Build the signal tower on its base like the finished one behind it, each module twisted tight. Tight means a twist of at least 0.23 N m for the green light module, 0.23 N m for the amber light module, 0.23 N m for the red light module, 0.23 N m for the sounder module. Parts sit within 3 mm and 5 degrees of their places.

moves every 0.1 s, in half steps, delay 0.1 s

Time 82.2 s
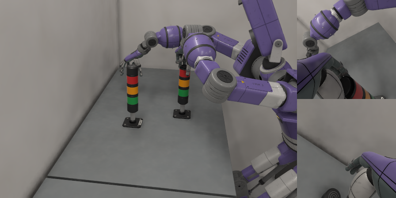C526 R480652655500600500402500518092t515494624i523600626m506600625r490540566e579600657 L544621586499600500520500402058t517494624i523421625m507422625r490458558e563602496

Lt499513500i501483500m500482500r500501505
Lt499509500m500487500r500501505
Lt499503500i500494500r500502504
hold
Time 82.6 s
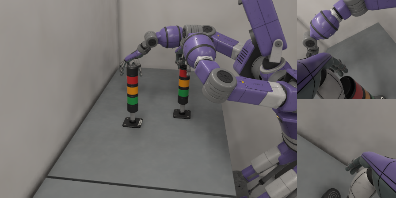C526 R480652655500600500402500518092t515494624i523600626m506600625r490540566e579600657 L544621586499600500520500402091t515507624i524402625m507401625r490459564e563602496

hold
hold
L500490500
L500480500
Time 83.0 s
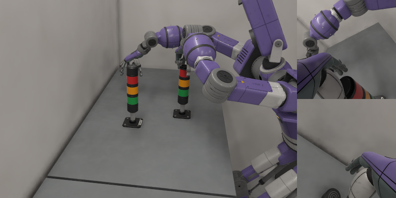C526 R480653655500600500402500518092t515494624i523600626m506600625r490540566e579600657 L544620586499600500520500402092t515507624i524400626m507400625r490460566e563602496

L500470500
L502462502
L502456502
L502456498
